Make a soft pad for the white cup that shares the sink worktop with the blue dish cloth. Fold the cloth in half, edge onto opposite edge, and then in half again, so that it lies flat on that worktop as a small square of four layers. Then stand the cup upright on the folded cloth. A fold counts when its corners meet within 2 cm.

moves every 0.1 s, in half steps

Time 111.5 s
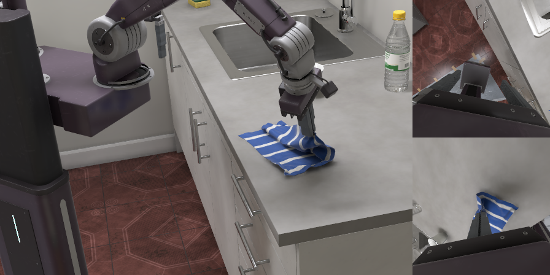C527 R539678591516590540451542424002e484582595 L440666711500600500583500444110e392561694

R464528469523476480500
R469534473525486483500
R472538476525490483500
R475538479522492484500
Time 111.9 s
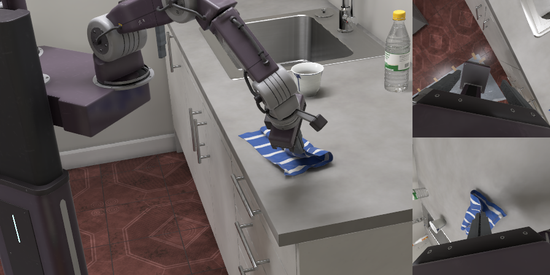C527 R533685585521579558468562428002e481594583 L440666711500600500583500444110e392561694

R480532485517494487500
R484524491514496490500
R490512497
R496504501
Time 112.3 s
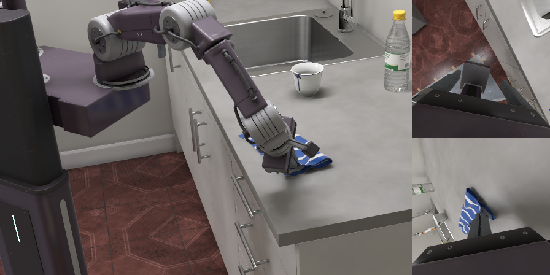C527 R529690582525571566475571434002e480603576 L440666711500600500583500444110e392561694

hold
hold
R499498502500498500500
hold
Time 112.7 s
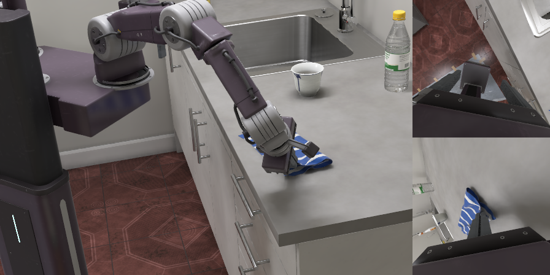C527 R529690582524571566475571434002e480603576 L440666711500600500583500444110e392561694

hold
hold
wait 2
R499498504
hold
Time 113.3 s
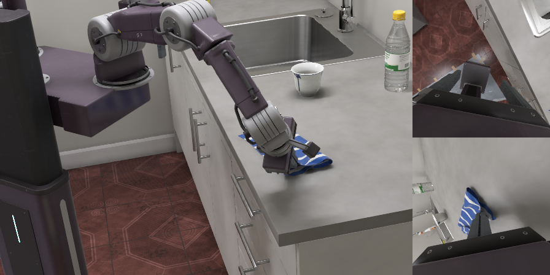C527 R529690582524571566475571434002e480604576 L440666711500600500583500444110e392561694

hold
hold
R494504500
R488508498500500500510
R488506498500500500506
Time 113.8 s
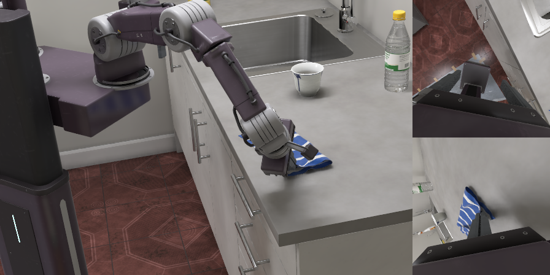C527 R529691582524571566475571434002e479604576 L440666711500600500583500444110e392561694

R494500498500500500511
R496496499
R497492501500500500509
R497486497
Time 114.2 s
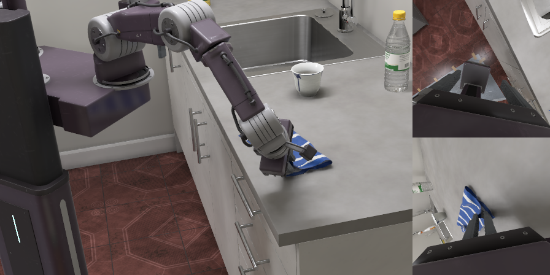C527 R528691582524571566475571434015e479604576 L440666711500600500583500444110e392561694

R494480492
R490466480
R489454475497500501500
R494458485484500505500
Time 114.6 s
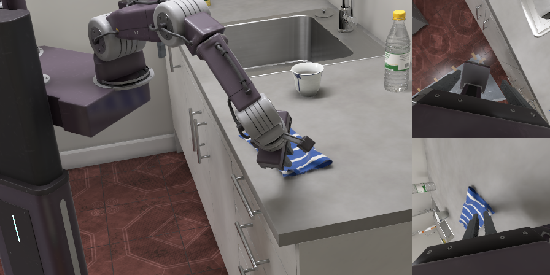C527 R526684577524572565475569432015e477601575 L440666711500600500583500444110e392561694

R501470504469500511500
R508482520457500515500
R510490527452500518500
R512496533449500519500
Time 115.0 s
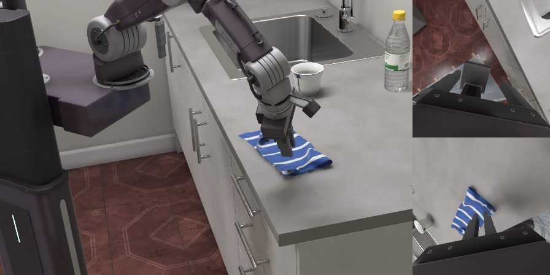C527 R528681581515591540468542415015e479584587 L440666711500600500583500444110e392561694

R512500535449500519500
R512504540449500519500
R512506542452500518500
R512504533462500513500
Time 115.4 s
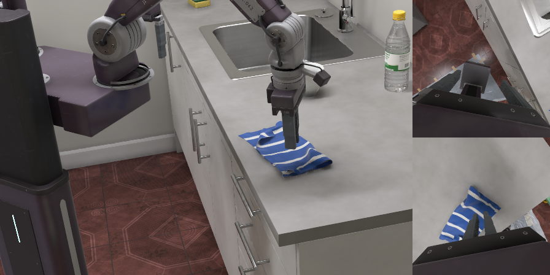C527 R530682588503600509465510407015e483575605 L440666711500600500583500444110e392561694

R509502524474500508500
R503500511485500506500
hold
R498498499500500500500
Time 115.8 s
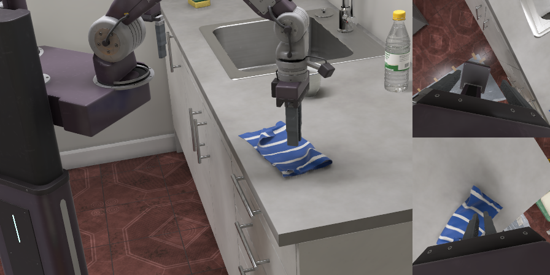C527 R532682591499600496465496406015e485575611 L441666711500600500583500444110e392561694

hold
hold
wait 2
R496500501
hold
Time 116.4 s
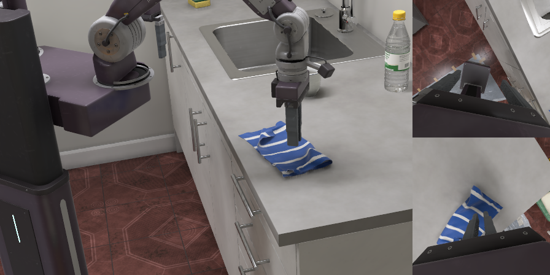C527 R532682591499600497465497406015e485575611 L441666711500600500583500444110e392561694

R496498499
hold
hold
hold
R497506503
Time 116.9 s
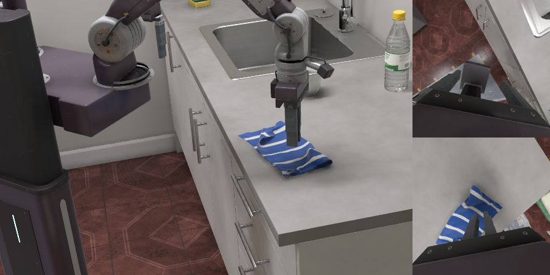C527 R531682591499600497465497406015e485575611 L441666711500600500583500444110e392561694

R497516503
R495530503
R494538504502500501500
R494536504
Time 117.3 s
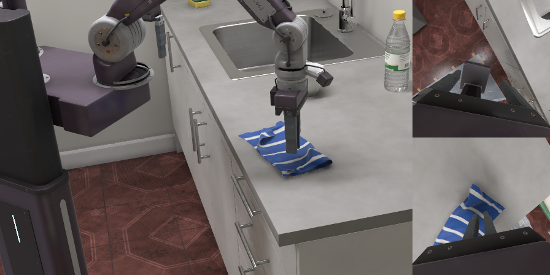C527 R531687591499600497465497406015e487577610 L440666711500600500583500444110e392561694

R497528503
R497522501
R497516501
R497508501
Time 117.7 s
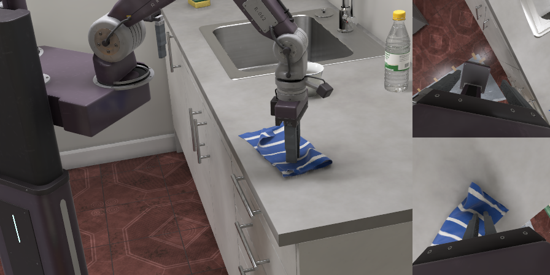C527 R531693592499600498465497406015e489580609 L441666711500600500583500444110e392561694

hold
hold
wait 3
R498500499
hold
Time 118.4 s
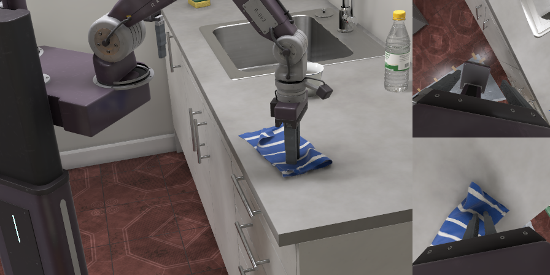C527 R531694592499600498465497406015e490580609 L441666711500600500583500444110e392561694

R498502499
R498502499500500500511
R497500497
R496498494500500500521
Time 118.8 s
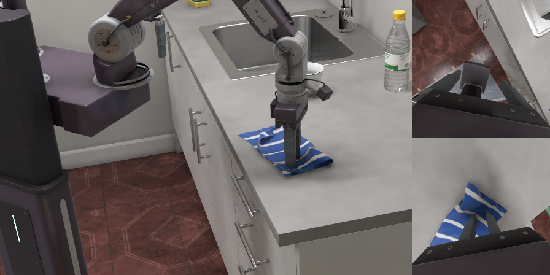C527 R531695591499600498465497406037e490581609 L441666711500600500583500444110e392561694

R494498492
R493498489500500500512
R494500487
R494500487500500500512
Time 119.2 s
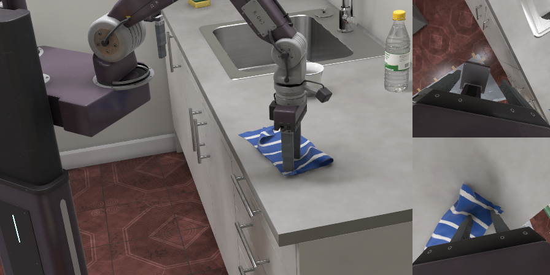C527 R530695589499600498465498406049e489581607 L441666711500600500583500444110e392561694

R494500487
R493502489498500499511
R493502489
R492502487500500500511
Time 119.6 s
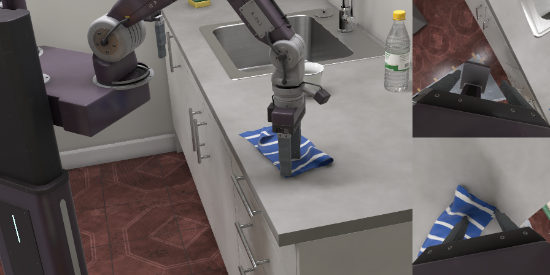C527 R529695586499600498465498406083e489581606 L440666711500600500583500444110e392561694

R492500485
R492500485
R495500490
hold
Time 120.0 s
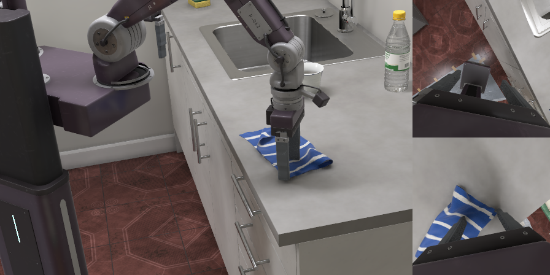C527 R528695584499600499465498406084e488581604 L441666711500600500583500444110e392561694

hold
hold
R497488501
R497476501498498499497
R498458508498494499500
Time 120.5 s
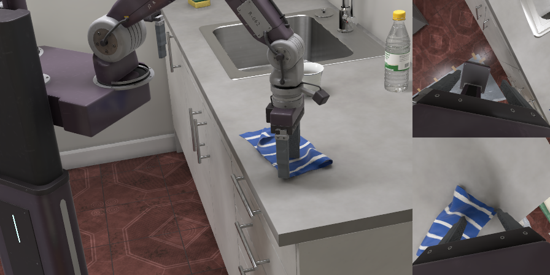C527 R528693584499600498465498406083e487580605 L441666711500600500583500444110e392561694

R499448516500488500489
R501456530502468501500
R501476542501448503479
R501490549501436503500
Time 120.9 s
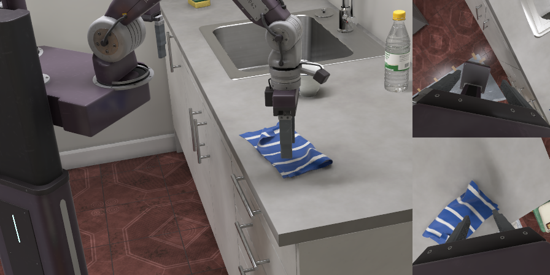C527 R528685589499600498487498401063e484574609 L440666711500600500583500444110e392561694

R502494553503434503490
R501494555504436501500
R501494555502436501490
R502494553502436501500
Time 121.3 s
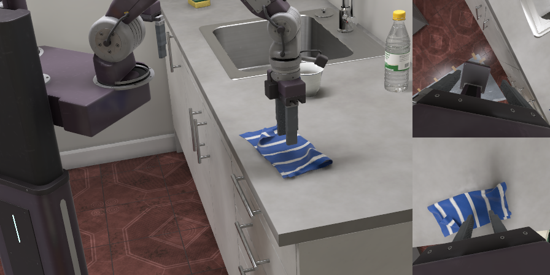C527 R529684599499600499528499404042e484572615 L441666711500600500583500444110e392561694

R500494552503436503490
R502494553504436501500
R502494553504434501491
R502494553504434501500
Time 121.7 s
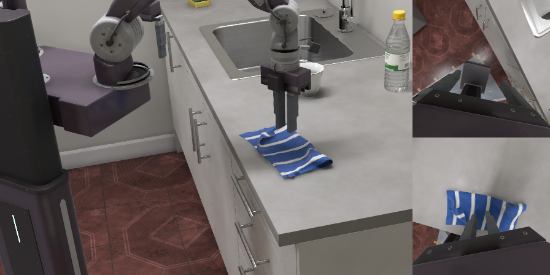C527 R529683611498600500573501432024e484571620 L441666711500600500583500444110e392561694

R500494552502436501491
R499496548502438501500
R499500542504444501500
R499508529502464501500
